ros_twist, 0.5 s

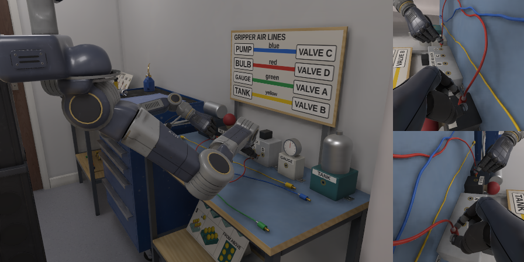R 679 -58 51, 71 0 -71, 1 100 1, 2, tips 15 35 125, 15 60 126, 7 45 63, -11 43 56, -22 42 51. L 679 212 52, 71 -1 -71, 1 100 -1, 3, tips 15 -35 124, 16 -59 126, 7 -45 63, -10 -43 57, -22 -42 51. Base. Camera -54 -874 495, 49 82 -30, 86 -52 -2

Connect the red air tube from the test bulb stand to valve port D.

right_twist: {linear: {x: 0.005, y: -0.002, z: -0.002}, angular: {x: 0.00, y: 0.00, z: 0.02}}
right_gripper: {position: 0.000}
right_thumb: {thumb_x: 0.000, thumb_y: 0.000, thumb_z: 0.000}
right_index: {index_x: 0.000, index_y: 0.000, index_z: 0.000}
right_middle: {middle_x: 0.000, middle_y: 0.000, middle_z: 0.000}
right_ring: {ring_x: 0.000, ring_y: 0.000, ring_z: 0.000}
right_little: {little_x: 0.000, little_y: 0.000, little_z: 0.000}
left_twist: {linear: {x: 0.007, y: -0.001, z: 0.000}, angular: {x: 0.00, y: 0.00, z: 0.00}}
left_gripper: {position: 0.000}
left_thumb: {thumb_x: 0.000, thumb_y: 0.000, thumb_z: 0.000}
left_index: {index_x: 0.000, index_y: 0.000, index_z: 0.000}
left_middle: {middle_x: 0.000, middle_y: 0.000, middle_z: 0.000}
left_ring: {ring_x: 0.000, ring_y: 0.000, ring_z: 0.000}
left_little: {little_x: 0.000, little_y: 0.000, little_z: 0.000}
cmd_vel: {linear: {x: 0.000, y: 0.000}, angular: {z: 0.000}}
